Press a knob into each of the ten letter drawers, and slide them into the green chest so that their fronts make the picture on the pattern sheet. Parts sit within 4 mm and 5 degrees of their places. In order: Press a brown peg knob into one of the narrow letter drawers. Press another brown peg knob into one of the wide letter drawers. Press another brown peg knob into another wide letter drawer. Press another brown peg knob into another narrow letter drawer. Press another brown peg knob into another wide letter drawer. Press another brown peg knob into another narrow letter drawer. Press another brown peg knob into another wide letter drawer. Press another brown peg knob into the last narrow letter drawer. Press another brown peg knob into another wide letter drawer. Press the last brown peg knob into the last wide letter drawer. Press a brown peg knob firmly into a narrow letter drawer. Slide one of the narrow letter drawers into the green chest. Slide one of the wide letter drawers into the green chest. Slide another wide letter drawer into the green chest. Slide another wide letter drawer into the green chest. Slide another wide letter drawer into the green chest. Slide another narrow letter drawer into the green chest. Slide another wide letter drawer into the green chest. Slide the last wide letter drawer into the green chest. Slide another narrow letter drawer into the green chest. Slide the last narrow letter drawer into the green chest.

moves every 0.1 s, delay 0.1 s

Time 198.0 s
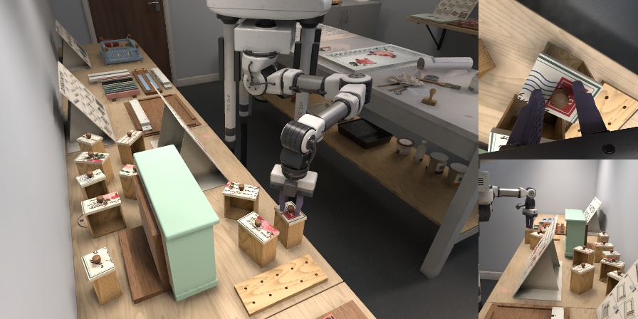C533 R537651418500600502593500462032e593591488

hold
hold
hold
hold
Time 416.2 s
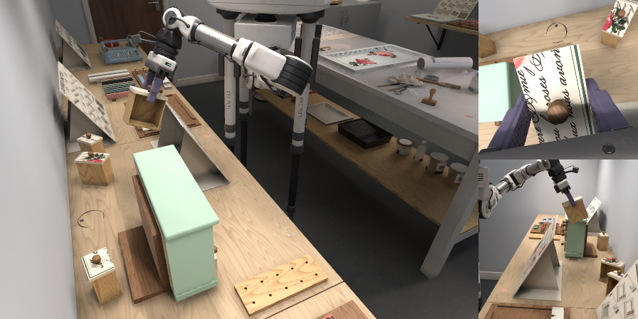C533 R436592475455582465453511588056e541571461

R536487469490516503500
R537492471490516503500
R539497472489516503500
R540500473489516503500
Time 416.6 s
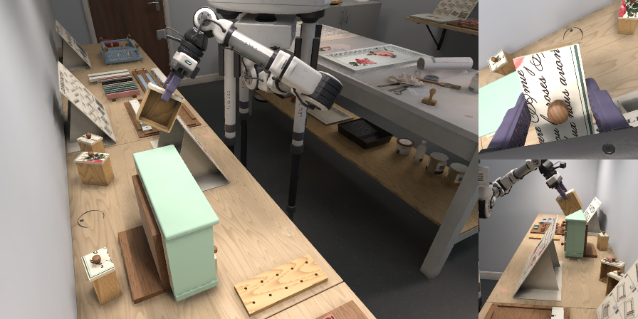C533 R450587464445576466471521593056e562584465

R540503474489515503500
R540508476488515503500e530553523
R540513478487515503500
R538519480487514502500
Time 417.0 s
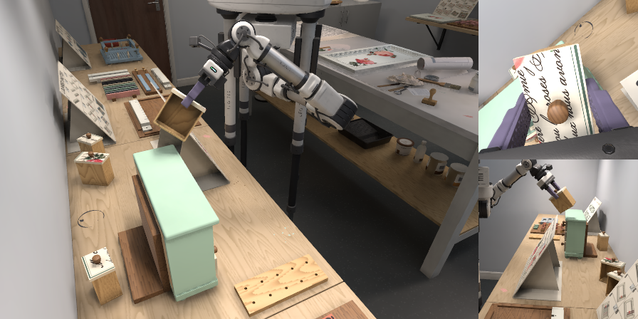C533 R466587453434568468490534593056e578604473

R536523481486513502500
R534526483486513502500
R532527485485513503500
R530529486485512503500
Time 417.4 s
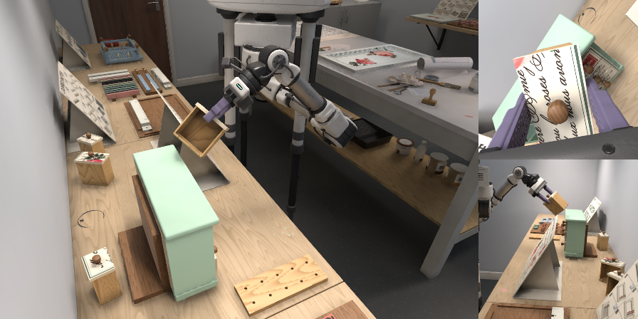C533 R483596444424558470508554584056e585627486

R528532488485512502500
R525534488484511502500
R522536488484510503500
R518538489484510503500
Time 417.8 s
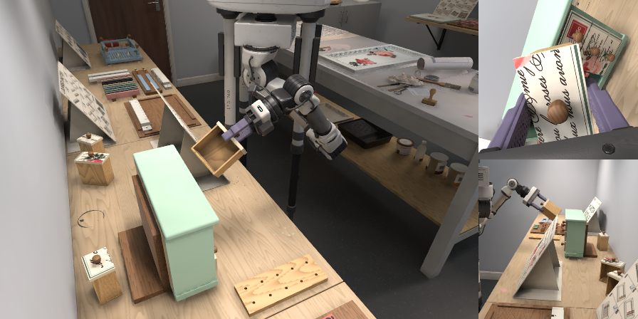C533 R495609439417548472518571568056e584648500

R514540490484510503500
R510541490483509503500
R507541490483509503500
R503539490484508503500
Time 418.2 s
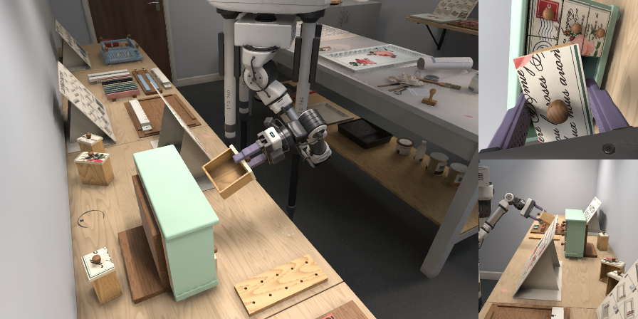C533 R501623435411538474522584549056e575665513

R500536490486507503500
R497533490487506503500
R495531491488506503500
R493528491490505503500
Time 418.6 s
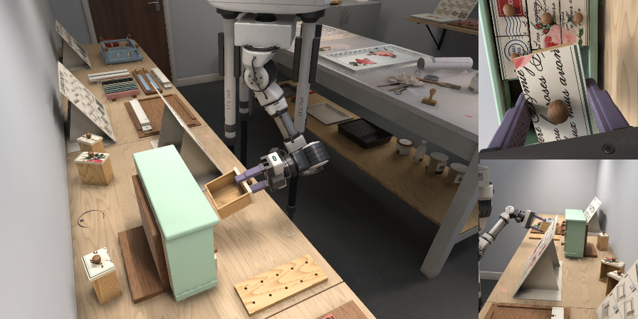C533 R501641430406527477521594525056e565674519

R493525491491504503500
R493521492492503502500
R492517493494503501500
R491512494496502501500
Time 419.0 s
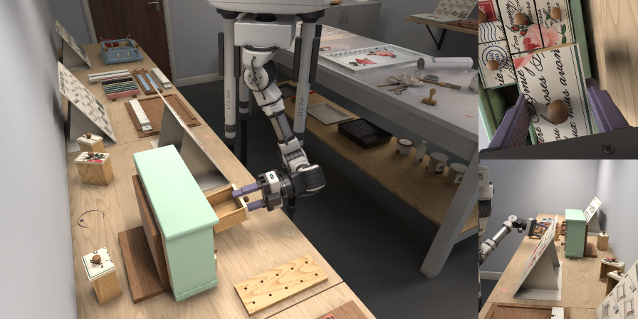C533 R499651426404520480518598511056e559677521

R491508494497501501500
R493504496
R495501498
hold
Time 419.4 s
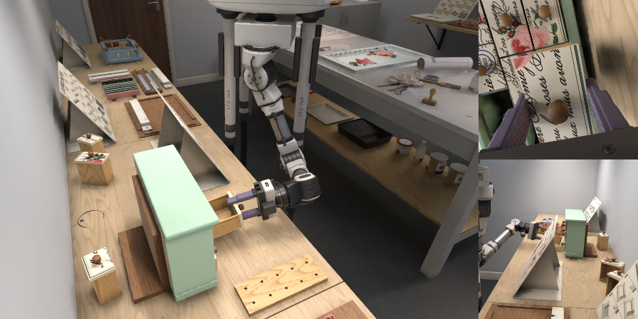C533 R495655424403518481517598506056e557678520

hold
hold
Re507499499
Re518494499
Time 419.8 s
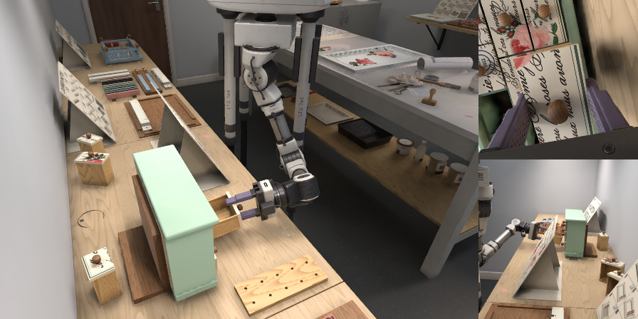C533 R494655424404518481517598506056e557678520

Re527488500
Re531483501
Re532481500
R500500500e533479499
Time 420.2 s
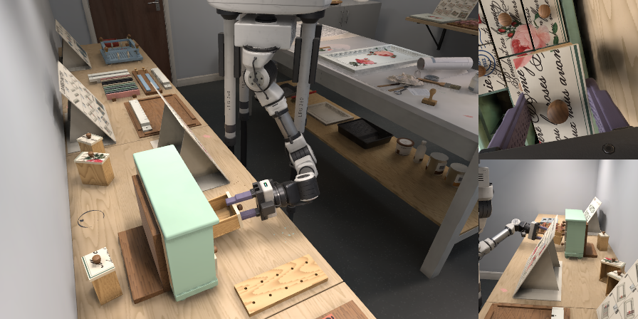C533 R494655424404518481517598506056e567674520

Re532476498
Re531474497
Re525477496
hold
